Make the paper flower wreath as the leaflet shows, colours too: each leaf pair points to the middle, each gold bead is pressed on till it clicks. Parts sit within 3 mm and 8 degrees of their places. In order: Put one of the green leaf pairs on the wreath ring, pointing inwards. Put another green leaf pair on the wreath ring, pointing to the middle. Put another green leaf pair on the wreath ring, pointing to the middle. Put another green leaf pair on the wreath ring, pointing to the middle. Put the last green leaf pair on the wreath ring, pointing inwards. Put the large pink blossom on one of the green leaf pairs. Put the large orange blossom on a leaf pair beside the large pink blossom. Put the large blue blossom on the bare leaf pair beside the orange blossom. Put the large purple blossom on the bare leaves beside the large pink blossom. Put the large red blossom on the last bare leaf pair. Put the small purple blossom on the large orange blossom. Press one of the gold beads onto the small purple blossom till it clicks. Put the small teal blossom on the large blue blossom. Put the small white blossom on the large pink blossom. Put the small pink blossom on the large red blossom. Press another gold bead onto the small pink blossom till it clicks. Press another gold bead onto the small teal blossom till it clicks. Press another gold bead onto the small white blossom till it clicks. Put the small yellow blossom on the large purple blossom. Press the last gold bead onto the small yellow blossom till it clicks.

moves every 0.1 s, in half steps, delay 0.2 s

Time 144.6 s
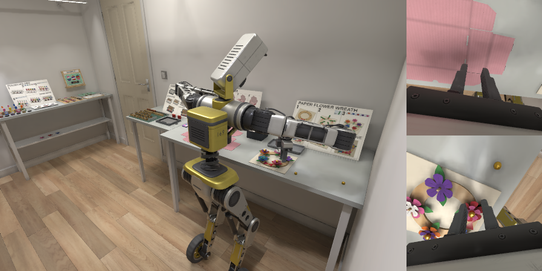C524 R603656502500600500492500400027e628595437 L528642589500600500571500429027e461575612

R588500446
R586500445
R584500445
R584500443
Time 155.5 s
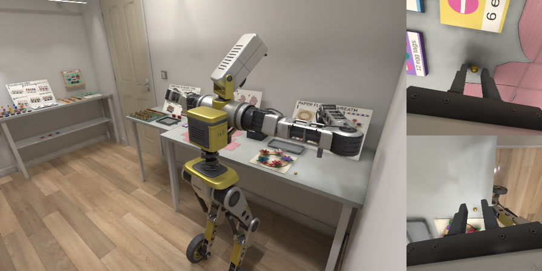C524 R631633473500600500452500412027e609581404 L480667662500600500571500429027e445584605

hold
L500500500500500500480
hold
hold
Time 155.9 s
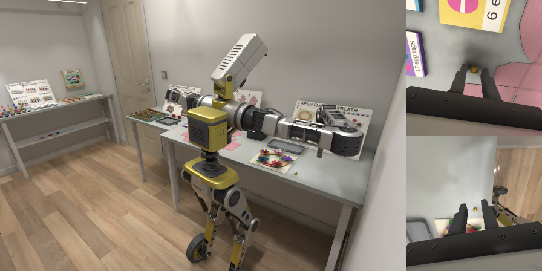C524 R631633473500600500452500412027e609581404 L480667662500600500571500429027e445584605

hold
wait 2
L502476498
L507452493
L524444476
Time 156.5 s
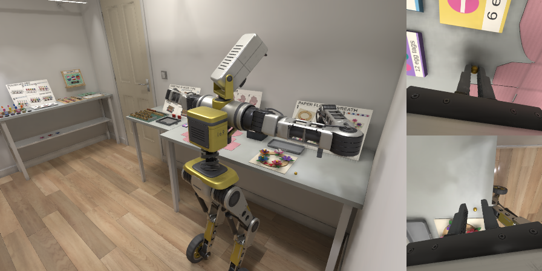C524 R631633473500600500452500412027e609581404 L480667662500600500571500429014e445584605

L546448456
L563466439
L572486428
L578496425
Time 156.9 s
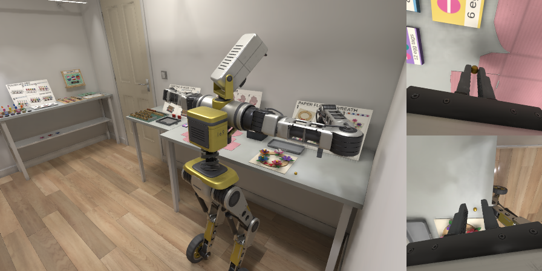C524 R631633473500600500452500412027e609581404 L488655655500600501571501429014e441583602

L578500425
L578502423
L578500423
L580500423e540494525
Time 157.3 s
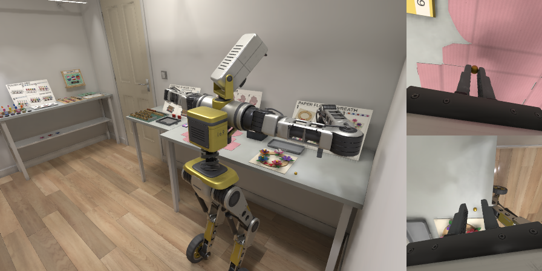C524 R631633473500600500452500412027e609581404 L504654638499600501571501429014e443583603

L578500425e549492528
L578500425e559494529
L578500425e565498529
L578500423e572498524
